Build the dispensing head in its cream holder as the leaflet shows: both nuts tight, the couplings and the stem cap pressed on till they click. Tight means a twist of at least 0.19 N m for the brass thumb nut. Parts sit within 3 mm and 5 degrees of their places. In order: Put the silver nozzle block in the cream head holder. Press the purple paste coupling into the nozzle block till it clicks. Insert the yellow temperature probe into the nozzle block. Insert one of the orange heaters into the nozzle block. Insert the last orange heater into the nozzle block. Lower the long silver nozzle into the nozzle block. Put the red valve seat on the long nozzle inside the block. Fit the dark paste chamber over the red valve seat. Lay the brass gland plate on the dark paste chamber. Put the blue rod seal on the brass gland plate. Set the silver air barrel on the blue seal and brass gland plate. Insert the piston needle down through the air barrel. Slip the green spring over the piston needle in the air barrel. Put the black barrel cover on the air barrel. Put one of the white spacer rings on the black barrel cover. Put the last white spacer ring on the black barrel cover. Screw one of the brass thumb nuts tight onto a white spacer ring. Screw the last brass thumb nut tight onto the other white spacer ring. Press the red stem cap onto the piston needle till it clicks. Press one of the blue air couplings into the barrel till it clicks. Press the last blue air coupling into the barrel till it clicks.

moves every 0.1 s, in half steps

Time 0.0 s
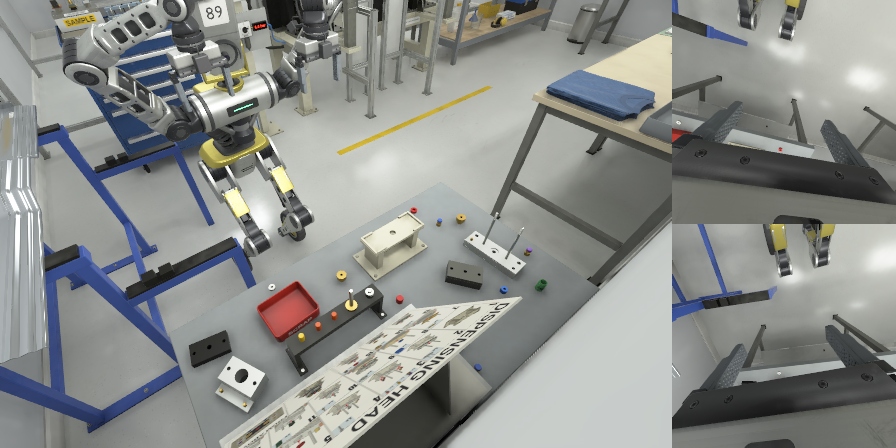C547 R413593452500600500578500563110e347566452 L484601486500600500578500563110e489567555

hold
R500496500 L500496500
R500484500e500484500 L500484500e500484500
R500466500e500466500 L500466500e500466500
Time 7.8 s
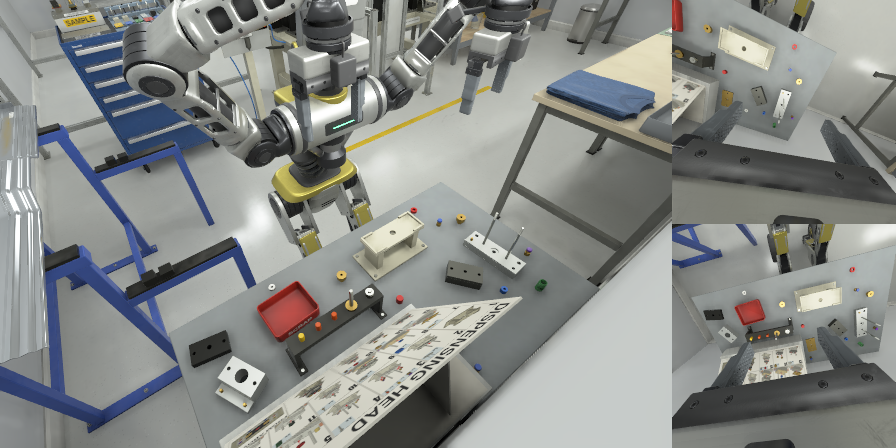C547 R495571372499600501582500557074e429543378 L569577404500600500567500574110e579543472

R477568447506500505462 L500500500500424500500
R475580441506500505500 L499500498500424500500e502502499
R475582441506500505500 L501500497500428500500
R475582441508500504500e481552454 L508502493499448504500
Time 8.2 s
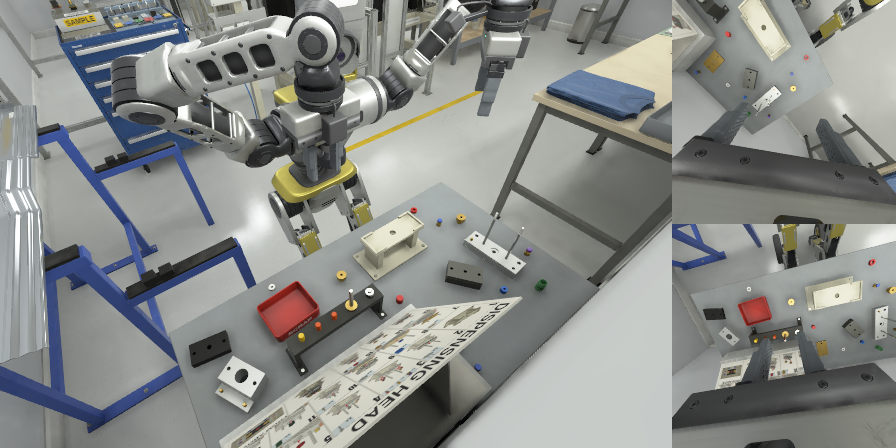C547 R490587360496600505582500557036e424551370 L569577404500600500518500598096e579543472

R475582441508500504500 L515510487501470508500
R477580440506500505500 L527540479500476513500
R477580440506502505500 L535568472499474515500e548538487
R477580442506502505500 L538582469499472515500e555546487
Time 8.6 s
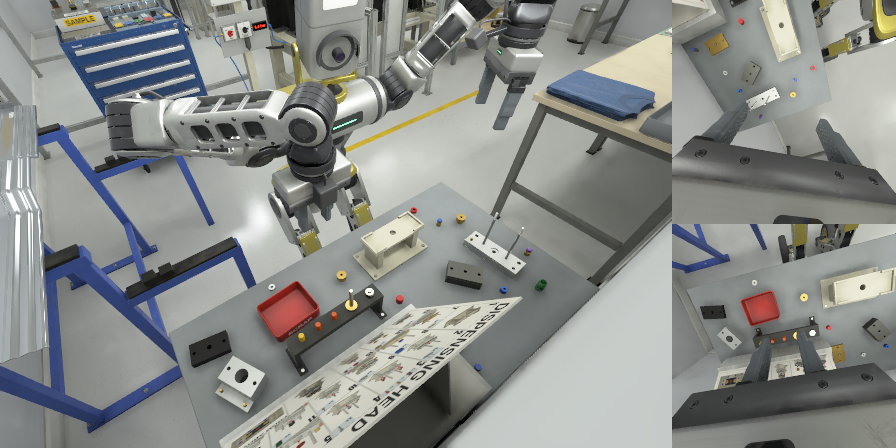C547 R485602349493599510582500557036e421562362 L573583401493600499499501600096e584547470

R477582440506500505500 L536582468499470517500e544542488
R475582441506500505500 L536582468499470517500
R475580441506500505500 L538582469497472516500e543550490
R477580440506500505500e506546473 L538582469494470514500e542554493
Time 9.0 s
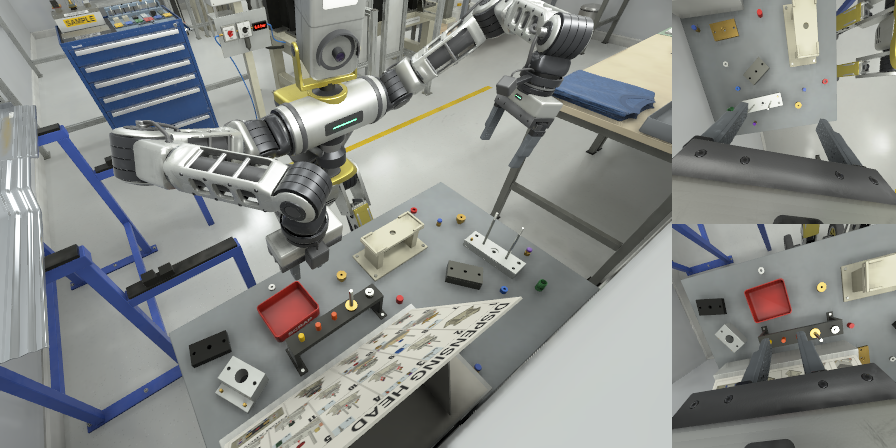C547 R480622334489598516582500557036e421570357 L582603393480598495474500597096e593557468

R477580442506500505500e508550472 L538580467492470515500e534548495
R476584445506500505500e510554472 L537580465492470515500e534552495
R477584448506500505500 L539582464492470515500e536558495
R484578463 L538586467492470515500
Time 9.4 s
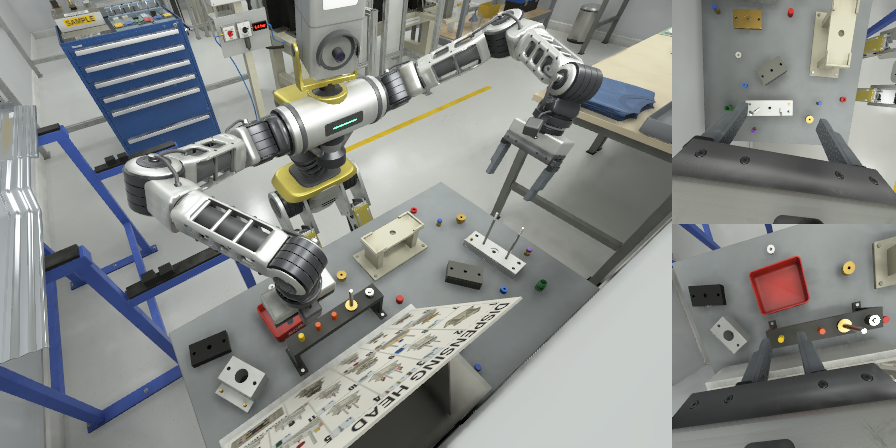C547 R476637324486597520582500557036e423580351 L589618387473595486456501590096e601568467

R493564477501500502500 L533584471492472515500
R496538489e502524493 L523574480493476511500
L515562487494482508500
L506536494
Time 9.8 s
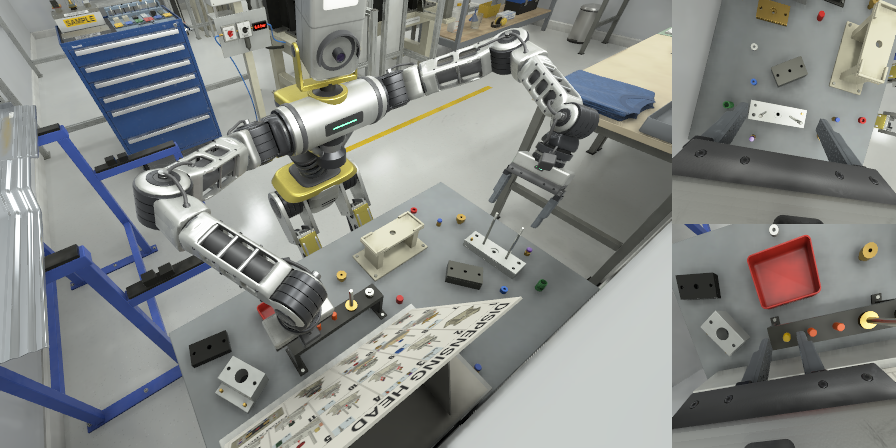C547 R474649319485597521582500557036e424585349 L595636381467591474438500579096e605577466

hold
hold
L500498500500500500500
L500502500
L500516500
